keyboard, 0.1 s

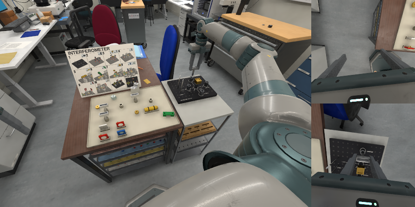R 273 464 759, 0 100 -1, 97 0 26, 48. L -541 401 191, 0 100 0, 87 0 50, 128. Camera 1338, 0 74 67, 100 0 0

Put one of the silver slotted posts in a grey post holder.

R> f1 x10
